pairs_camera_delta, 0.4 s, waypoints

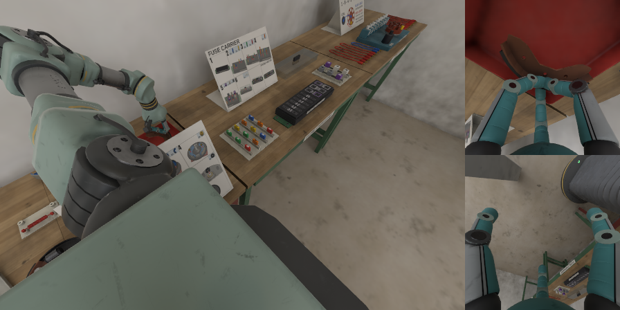R 524 246 90, 0 59 81, -67 -60 44, 142, tips 0 -82 147, 71 41 147, -71 41 147. L -306 -109 822, 1 52 86, -89 40 -23, 0, tips 0 7 142, 5 2 141, -8 -9 145. Base. Head 48 54. Camera 676, 0 -59 -81

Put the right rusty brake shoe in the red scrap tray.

R: position x=+0 y=+0 z=+0 rotation rx=+0.0 ry=+0.0 rz=+0.0 | L: position x=+1 y=+13 z=+19 grip=+26 thumb thumb_x=+0 thumb_y=-20 thumb_z=-14 index index_x=-26 index_y=+10 index_z=-24 middle middle_x=+30 middle_y=+22 middle_z=-30 | base forward=+0 left=+0 turn_left=+0.0
